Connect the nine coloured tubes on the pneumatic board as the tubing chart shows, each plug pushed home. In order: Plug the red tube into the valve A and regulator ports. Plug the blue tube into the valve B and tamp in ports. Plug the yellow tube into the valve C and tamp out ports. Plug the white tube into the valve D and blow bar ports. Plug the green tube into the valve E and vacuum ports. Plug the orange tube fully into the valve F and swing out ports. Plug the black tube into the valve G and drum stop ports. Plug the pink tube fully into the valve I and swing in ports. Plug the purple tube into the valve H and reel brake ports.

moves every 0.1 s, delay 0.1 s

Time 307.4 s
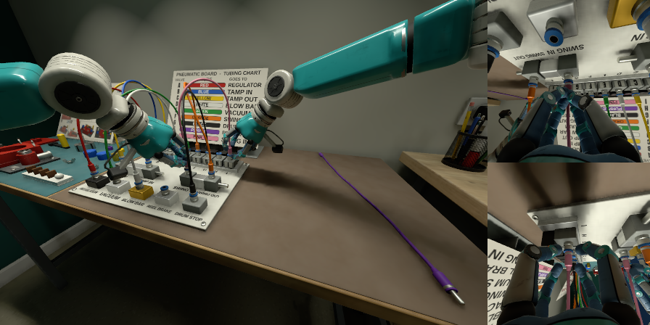C525 R491544364443577530419454463032t500477623i523500623m500523623r477500623e568483297 L460541341532576556412546489000t500502625i508500626m500493623r492500628e383508270 E500525

hold
hold
L501500500t500493496i488500493m500508496r514500493
L501499500t500504498i499500496m500498498r503500496
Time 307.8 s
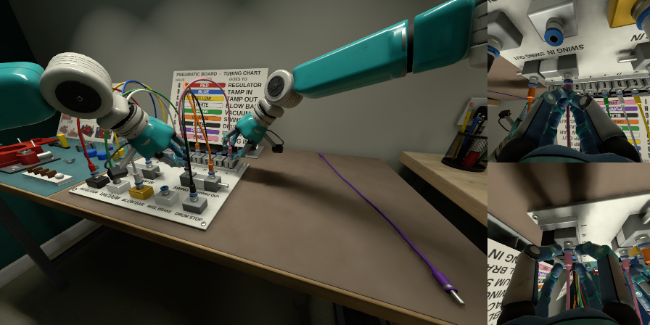C525 R491544364443577530419454463032t500477623i523500623m500523623r477500623e568483297 L460541341532576556412545489000t500503625i508500626m500493623r492500628e384508271 E500525

L501498500t500515499i510500498m500488500r490500496
L501497499t500518499i514500498m500485500r485500496
L500495498t500516500m500483501r484500495
Lr489500499
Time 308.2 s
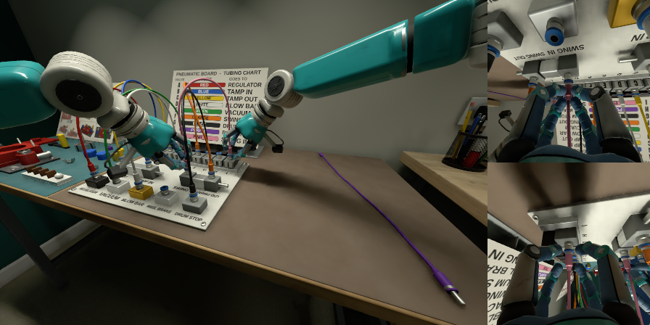C525 R491544364443577530419454463032t500477623i523500623m500523623r477500623e568482297 L460541341532577555412545488025t500519624i519500623m500481623r482500623e383507271 E500525

L499497499m500496500r495500500
Lr499500501
L500498499
hold
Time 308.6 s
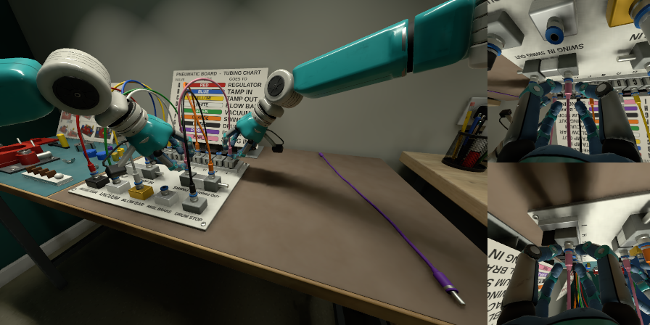C525 R491544364443577530419454463032t500477623i523500623m500523623r477500623e568482297 L460540341532577555412545488032t500522623i523500623m500477623r477500623e383507271 E500525

R500498498 L500498499
R503495497e504493501 L498495496
R507491496 L496490493
R511486494499501499500 L493484487500502501500
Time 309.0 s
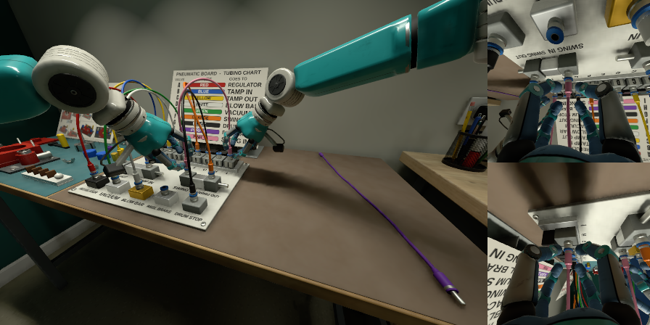C525 R493542363443577530419454463032t500477623i523500623m500523623r477500623e570480297 L459539339532577556412545489032t500522623i523500623m500477623r477500623e382506270 E500525

R513482491498501498500 L490478481499505501500
R515479490497502496500 L486472475499509502500
R516478490496503495500 L484468472498513503500
R517478488494504493500 L485467471498516504500
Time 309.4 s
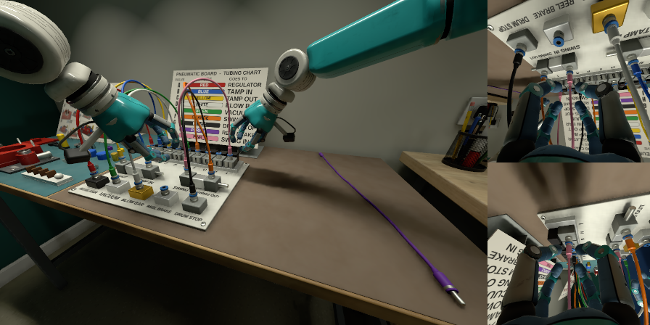C525 R499534360448581528416457468032t500477623i523500623m500523623r477500623e577470297 L454528329536579550409542499032t500522623i523500623m500477623r477500623e373497266 E500525

R517480485493505492500 L487469473498517505500
R517481479492505491500e506469496 L494471479497517505500
R517482473491506490500e505466494 L501474486497518504500
R518482468490507489500 L508477493497518504500
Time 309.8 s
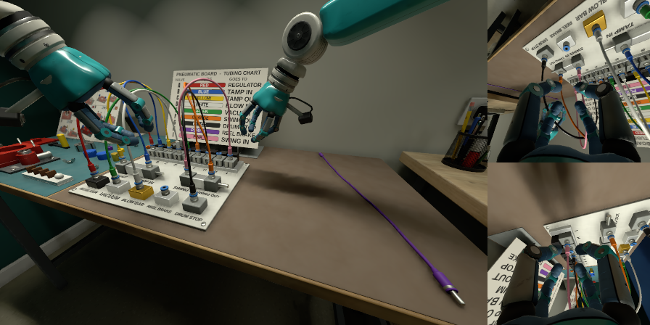C525 R507527351462590522408466479032t500477623i523500623m500523623r477500623e580457295 L451516320542583537410537522032t500522623i523500623m500477623r477500623e368487263 E500525

R518484464489507488500 L511480497497517505500
R518484463489507488500 L514481498498517505500
R518483464489507488500e502474491 L514481498498517505500
R518483464489507488500e500475491 L514481497498518504500
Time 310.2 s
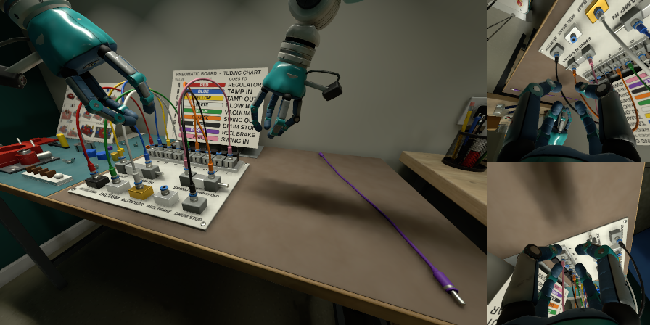C525 R515520336480597511402481494032t500477623i523500623m500523623r477500623e582445291 L457508319544587522415531543032t500522623i523500623m500477623r477500623e374482271 E500525

R518483463489507488500e500478491 L513480498498518504500
R518484463489507488500e501481491 L514480498497517505500
R518484464490507488500e500483492 L515480498497517505500
R517485466490506488500e500484492 L514482498498516504500
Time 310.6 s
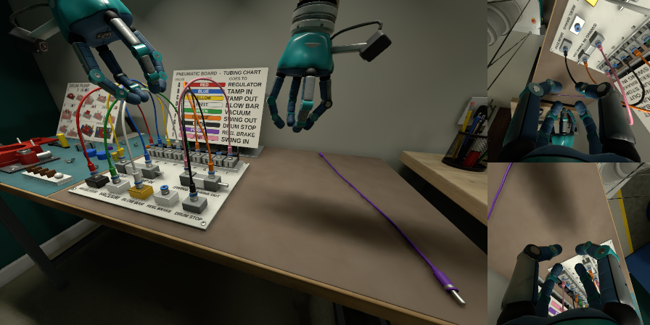C525 R524514320499600497400499507032t500477623i523500623m500523623r477500623e583436287 L463500318542591507428528563032t500522623i523500623m500477623r477500623e383477279 E500525

R515486468490506489500 L512484498498515504500
R511489475492505492500 L509487498499512503500
R508492483495503495500 L507490499499508502500
R504495491498501497500
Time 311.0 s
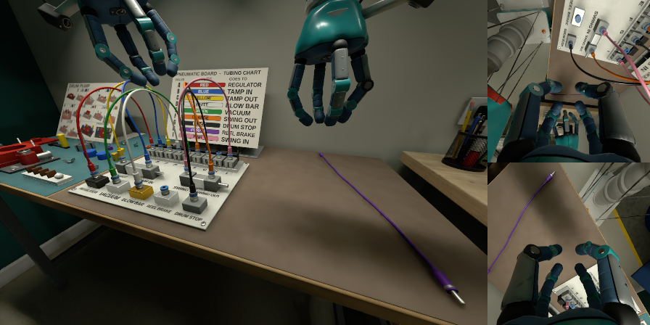C525 R530510309510598485402512513032t500477623i523500623m500523623r477500623e584432285 L467495318538593498439527575032t500522623i523500623m500477623r477500623e390474284 E500525

L501497499
hold
hold
hold
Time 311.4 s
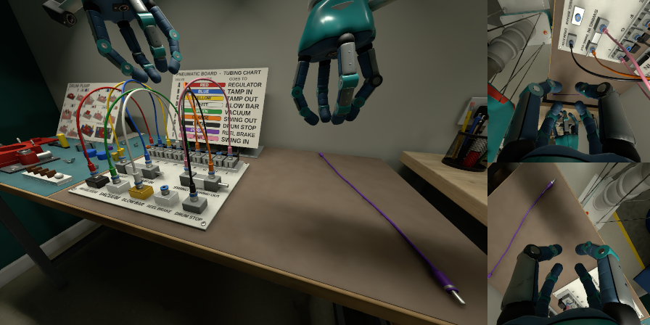C525 R530510308511598485402514513032t500477623i523500623m500523623r477500623e583431285 L467495318538593497439527575032t500522623i523500623m500477623r477500623e390474284 E500525

B501500493
B504500482
B507499468
R502499500 B509498457
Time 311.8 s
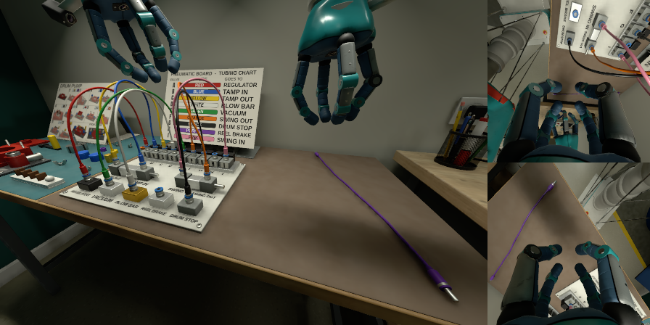C525 R530509308512598485402514513032t500477623i523500623m500523623r477500623e584431285 L467495318538593497439527575032t500522623i523500623m500477623r477500623e390474285 E500525

L502499500 B511497448
B513495442
B514493438
B515490439
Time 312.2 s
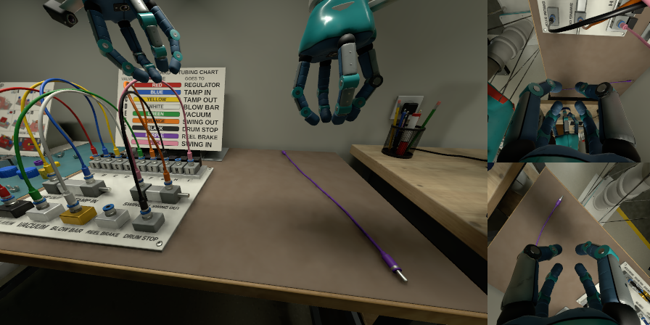C525 R530510309511598485402513513032t500477623i523500623m500523623r477500623e584431285 L467495318538593497439527575032t500522623i523500623m500477623r477500623e390474285 E500525

B516488441
B516485445
B515483450
B513480456
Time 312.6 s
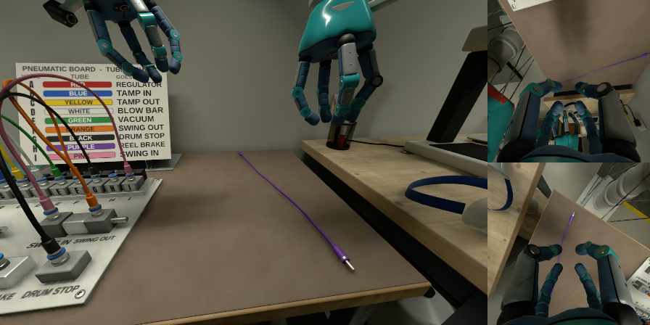C525 R530510309511598485402513513032t500477623i523500623m500523623r477500623e584431284 L467495318538593497439527575032t500522623i523500623m500477623r477500623e390474284 E500525

B512478465
B511476475
B510474484
B508473493
